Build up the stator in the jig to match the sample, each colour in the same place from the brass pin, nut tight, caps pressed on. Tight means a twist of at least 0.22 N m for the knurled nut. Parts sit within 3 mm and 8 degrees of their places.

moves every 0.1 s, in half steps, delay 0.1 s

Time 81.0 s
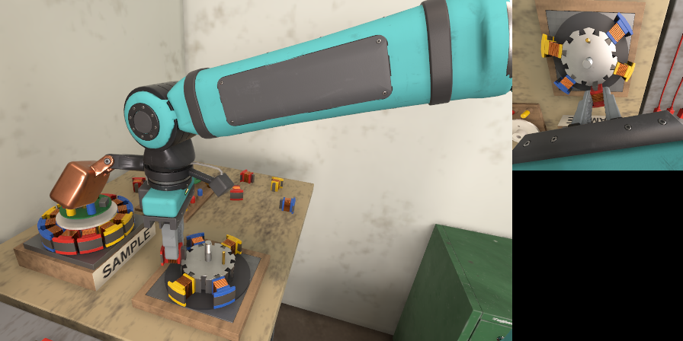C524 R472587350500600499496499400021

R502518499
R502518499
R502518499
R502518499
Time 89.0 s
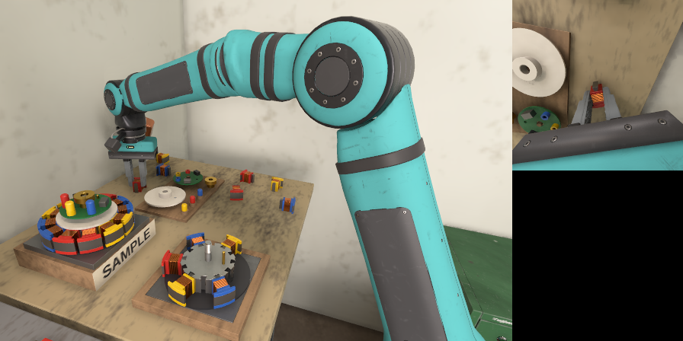C524 R426598428500600499400500490021

R502446499
R505428496
R519414484501510502500
R538412466500520500500
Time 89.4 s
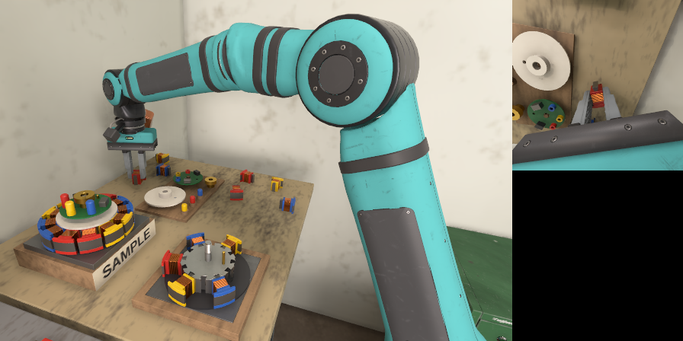C524 R427589428500600500400500491021

R559434449500534500500
R575458434500542500500
R584482428500546500500
R587490425500548500500
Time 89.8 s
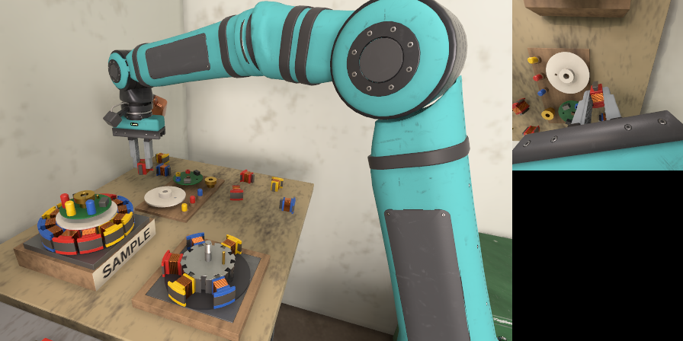C524 R439581418499600500401499515021

R587494427500548500500
R585494428499550498500
R585494426499550498500
R587494425499550498500
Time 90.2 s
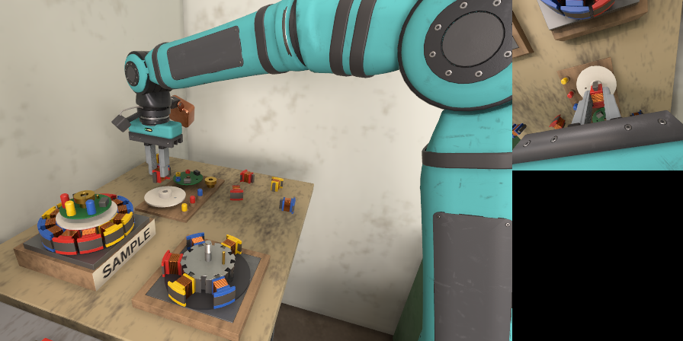C524 R450581408499600500407499538021

R587492425500548500500
R587492425500548500500
R587494425500548500500
R587494425499548498500
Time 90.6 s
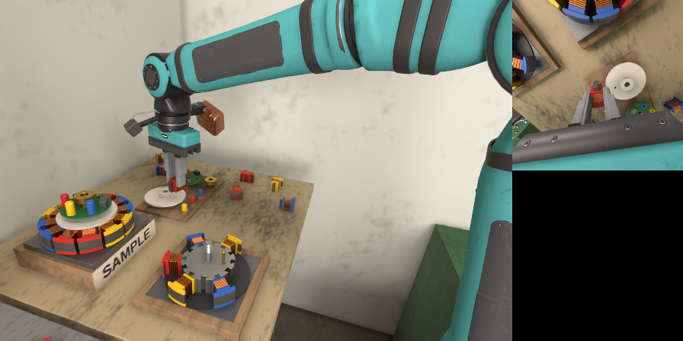C524 R463580396499600500421499561021

R587494425499550498500
R587494425499550498500
R587494427499550498500
R587494427499548498500
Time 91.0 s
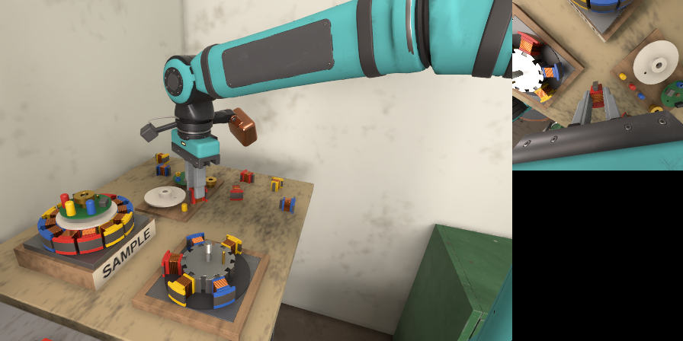C524 R476580385499600501440499580021

R587494427500548500500
R587494425500548500500
R584492424500550500500
R579492422499550498500
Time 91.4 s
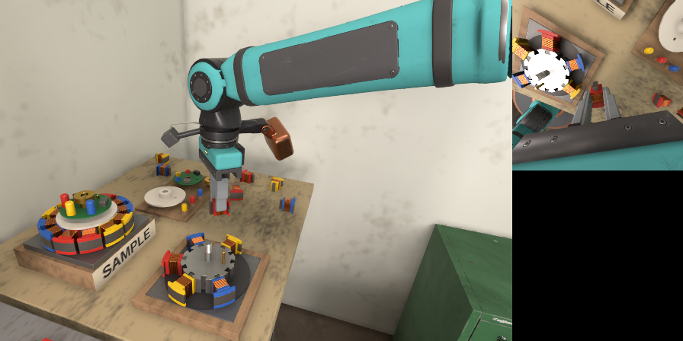C524 R491579372499600501467499594021

R567494413499550498500
R553494406500548500500
R539494403498544501500
R527494410498538501500
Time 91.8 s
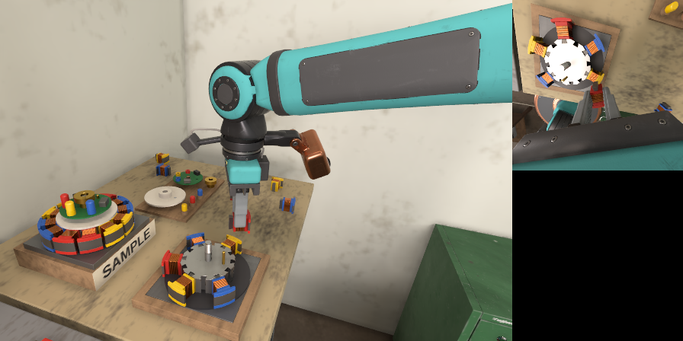C524 R499578360500600501489499599021

R516504425498530501500
R506514444497520499500
R501522465498512501500
R500522483
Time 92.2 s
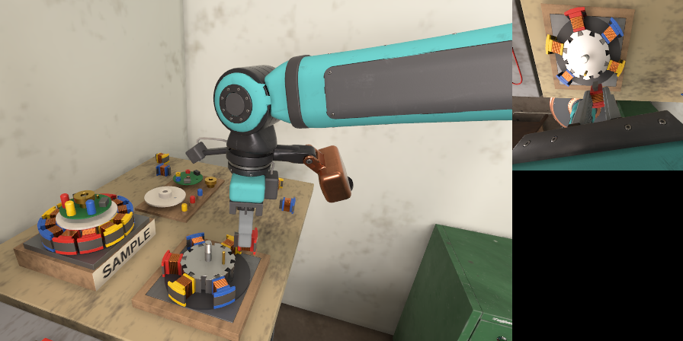C524 R500580350500600501503499600021

R499518492500502500500
R499512498
hold
hold
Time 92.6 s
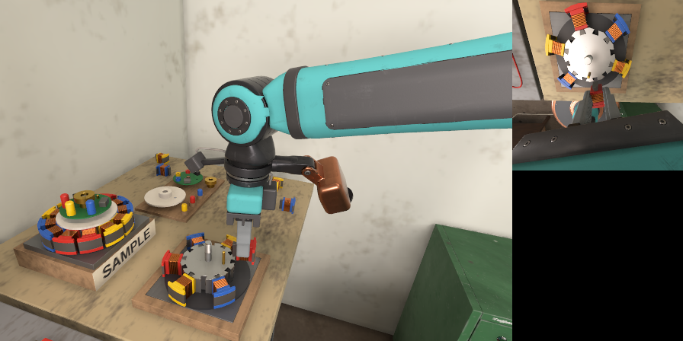C524 R500583349500600501504499600021

hold
hold
R501498497
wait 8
R500498500
R500500500
R499504498
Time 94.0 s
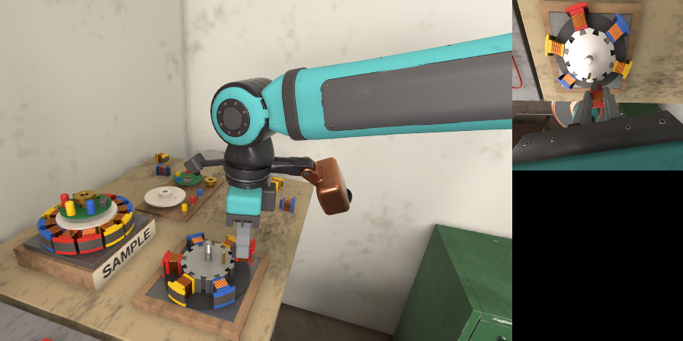C524 R500583349500600501504499600021

R499504498
R499506498
R500504500
R500504500
